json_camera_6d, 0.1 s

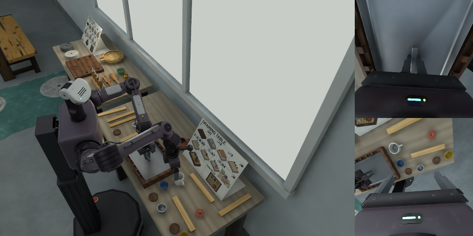R -22 259 1364, 1 73 69, 28 66 -70, 110. L -200 259 1784, 1 73 69, -84 38 -39, 15. Base. Camera 1440, -1 -73 -69
{"right": {"position": [-0.022, 0.259, 1.364], "rotation": [0.961, -0.198, 0.195, 0.278, 0.657, -0.701], "gripper": 0.110}, "left": {"position": [-0.200, 0.259, 1.784], "rotation": [0.540, 0.575, -0.615, -0.842, 0.375, -0.388], "gripper": 0.015}, "base": [0.000, 0.000, 0.000]}

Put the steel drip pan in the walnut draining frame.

{"right": {"position": [-0.022, 0.259, 1.364], "rotation": [0.961, -0.198, 0.195, 0.278, 0.657, -0.701], "gripper": 0.110}, "left": {"position": [-0.200, 0.259, 1.784], "rotation": [0.540, 0.574, -0.616, -0.842, 0.375, -0.389], "gripper": 0.032}, "base": [0.000, 0.000, 0.000]}
